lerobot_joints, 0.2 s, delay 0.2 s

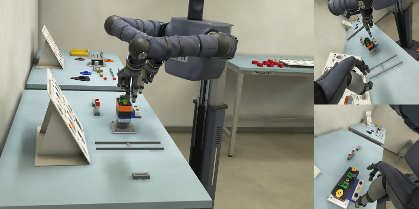R joints 98 -9 -101 95 110 -115 -136, 363 20 1042, 24 -12 -96, -43 -90 0, 77, tips 15 -10 123, 19 105 124, 5 59 109, -10 40 66, -22 39 59. L joints 101 42 -106 56 138 -92 -98, 582 291 1088, 0 0 -100, 34 94 0, 26, tips 14 -26 124, 24 -67 125, 6 -67 125, -10 -40 66, -22 -39 60. Torso joints 751. Base. Camera 1465 1550 1490, -60 -76 -27, -79 60 8
{"right_j1.pos": 98.1, "right_j2.pos": -8.6, "right_j3.pos": -101.3, "right_j4.pos": 95.0, "right_j5.pos": 109.6, "right_j6.pos": -115.0, "right_j7.pos": -136.0, "right_grip.pos": 81, "right_thumb_x.pos": 15.2, "right_thumb_y.pos": -10.5, "right_thumb_z.pos": 123.4, "right_index_x.pos": 18.8, "right_index_y.pos": 104.6, "right_index_z.pos": 124.4, "right_middle_x.pos": 4.7, "right_middle_y.pos": 59.1, "right_middle_z.pos": 108.7, "right_ring_x.pos": -9.8, "right_ring_y.pos": 40.2, "right_ring_z.pos": 66.2, "right_little_x.pos": -21.5, "right_little_y.pos": 39.4, "right_little_z.pos": 59.3, "left_j1.pos": 100.6, "left_j2.pos": 42.2, "left_j3.pos": -105.8, "left_j4.pos": 56.1, "left_j5.pos": 138.0, "left_j6.pos": -92.2, "left_j7.pos": -97.7, "left_grip.pos": 27, "left_thumb_x.pos": 14.4, "left_thumb_y.pos": -26.2, "left_thumb_z.pos": 124.0, "left_index_x.pos": 23.7, "left_index_y.pos": -67.4, "left_index_z.pos": 125.2, "left_middle_x.pos": 6.1, "left_middle_y.pos": -67.3, "left_middle_z.pos": 125.0, "left_ring_x.pos": -10.1, "left_ring_y.pos": -40.0, "left_ring_z.pos": 65.8, "left_little_x.pos": -21.6, "left_little_y.pos": -38.7, "left_little_z.pos": 59.8, "t1.pos": 751.0, "forward.pos": 0.0, "left.pos": 0.0, "turn_left.pos": 0.0}

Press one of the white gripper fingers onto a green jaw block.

{"right_j1.pos": 98.0, "right_j2.pos": -8.6, "right_j3.pos": -101.3, "right_j4.pos": 95.0, "right_j5.pos": 109.6, "right_j6.pos": -115.0, "right_j7.pos": -136.0, "right_grip.pos": 74, "right_thumb_x.pos": 15.2, "right_thumb_y.pos": -11.9, "right_thumb_z.pos": 123.1, "right_index_x.pos": 15.2, "right_index_y.pos": 105.7, "right_index_z.pos": 124.3, "right_middle_x.pos": 6.2, "right_middle_y.pos": 43.5, "right_middle_z.pos": 75.4, "right_ring_x.pos": -9.8, "right_ring_y.pos": 40.2, "right_ring_z.pos": 66.3, "right_little_x.pos": -21.4, "right_little_y.pos": 39.4, "right_little_z.pos": 59.3, "left_j1.pos": 100.6, "left_j2.pos": 42.2, "left_j3.pos": -105.8, "left_j4.pos": 56.1, "left_j5.pos": 138.0, "left_j6.pos": -92.2, "left_j7.pos": -97.7, "left_grip.pos": 27, "left_thumb_x.pos": 14.3, "left_thumb_y.pos": -26.0, "left_thumb_z.pos": 123.9, "left_index_x.pos": 23.7, "left_index_y.pos": -67.3, "left_index_z.pos": 125.2, "left_middle_x.pos": 6.0, "left_middle_y.pos": -66.8, "left_middle_z.pos": 125.2, "left_ring_x.pos": -10.2, "left_ring_y.pos": -39.9, "left_ring_z.pos": 65.8, "left_little_x.pos": -21.4, "left_little_y.pos": -38.7, "left_little_z.pos": 59.8, "t1.pos": 751.0, "forward.pos": 0.1, "left.pos": 0.1, "turn_left.pos": 0.0}
